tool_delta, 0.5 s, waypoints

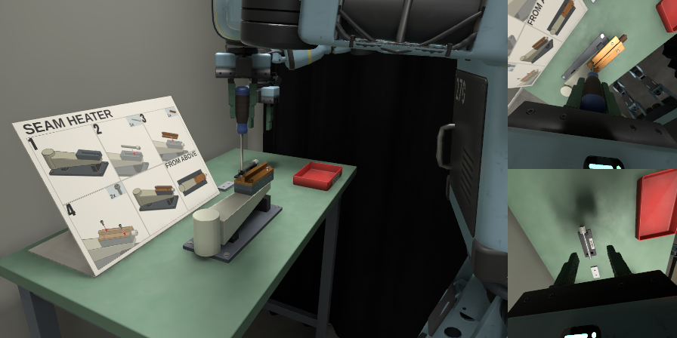R 21 229 1084, 1 100 0, 89 -1 -46, 52. L -24 130 746, -1 100 1, 100 1 9, 29. Base. Camera 1239, 0 33 94, 100 -1 0

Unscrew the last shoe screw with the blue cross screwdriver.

R500500500 L502503504500500368471 B500500500
